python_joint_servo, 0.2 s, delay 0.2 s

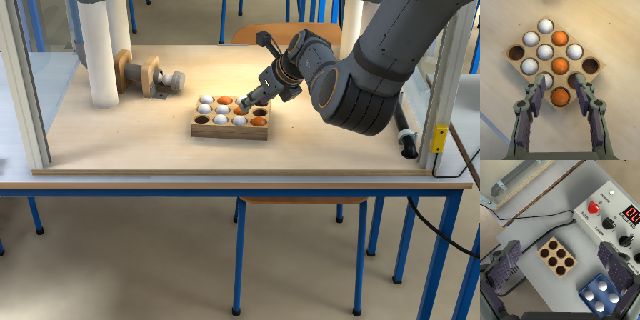R joints 6 28 103 54 -84 141, 520 -233 239, 32 46 -83, 75 -66 -7, 106. L joints 2 20 78 -9 -49 -131, 537 449 82, 50 42 -76, 65 -76 0, 44. Torso joints 870. Camera -640 479 769, 81 0 -58, 0 -100 0
right.servo_j([0.112, 0.489, 1.791, 0.948, -1.464, 2.469])
right.gripper.move(0.106)
left.servo_j([0.037, 0.353, 1.354, -0.165, -0.862, -2.278])
left.gripper.move(0.044)
torso.move(0.870)

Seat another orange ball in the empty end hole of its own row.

right.servo_j([0.109, 0.493, 1.795, 0.951, -1.462, 2.471])
left.servo_j([0.174, 0.367, 1.166, -0.157, -0.785, -2.320])
